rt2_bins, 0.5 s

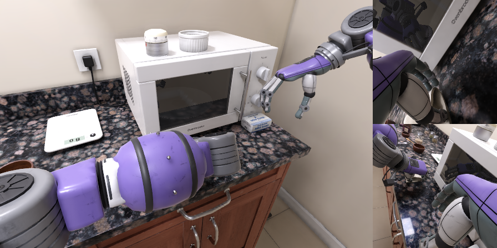R 446 -430 172, -15 23 -96, 64 77 9, 59, tips 15 9 124, 21 84 125, 4 84 126, -13 84 122. L 534 -143 24, 27 40 -87, -96 8 -27, 44, tips 14 -17 124, 21 -77 125, 4 -76 126, -13 -77 122. Camera 170 -37 413, 75 -35 -56, -42 -91 0

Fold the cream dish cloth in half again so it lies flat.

0 128 128 128 128 128 128 97 128 128 128 128 128 128 128 128 128 128 128 128 128 124 127 128 128 128 137 128 128 128 128 128 128 128 128 128 128 128 128
